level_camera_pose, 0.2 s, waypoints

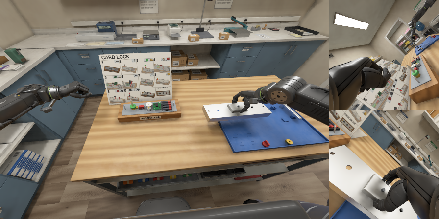R 356 404 379, -1 100 0, -12 0 99, 45, tips 13 12 104, 20 69 105, 5 69 105, -9 35 47, -18 35 43. L -365 376 435, 59 73 34, -67 68 -30, 0, tips 29 -54 85, 17 -35 54, 4 -34 54, -8 -32 49, -19 -32 46. Base. Head -5 48. Camera 546, 0 75 67, 100 0 0
R589601345499600500488500599045t500500500i500500500m500500500r500500500l500500500 L409594359559573534433568470000t500500500i500500500m500500500r500500500l500500500 B500500500 E500500

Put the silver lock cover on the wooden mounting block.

R578598348499600500488500599030t502524494i499487498m499487497 Lt500499500r500500501l500501500
